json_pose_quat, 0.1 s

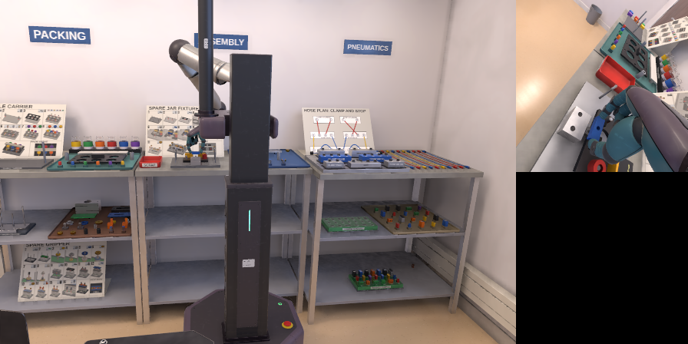R 424 198 77, 0 0 -100, 0 100 0, 22, tips 15 21 124, 15 70 126, 7 45 63, -10 43 56, -22 42 51. Base. Camera -1489 186 472, 96 -15 -25, -15 -99 3
{"arm": {"position": [0.424, 0.198, 0.077], "rotation": [0.001, 0.002, -1.000, 0.000], "gripper": 0.022, "thumb": [0.015, 0.021, 0.124], "index": [0.015, 0.070, 0.126], "middle": [0.007, 0.045, 0.063], "ring": [-0.010, 0.043, 0.056], "little": [-0.022, 0.042, 0.051]}, "base": [0.000, 0.000, 0.000]}

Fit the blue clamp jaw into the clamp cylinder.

{"arm": {"position": [0.424, 0.198, 0.072], "rotation": [0.005, -0.009, -1.000, 0.001], "gripper": 0.007, "thumb": [0.017, 0.036, 0.121], "index": [0.017, 0.055, 0.122], "middle": [0.007, 0.044, 0.063], "ring": [-0.011, 0.042, 0.056]}}
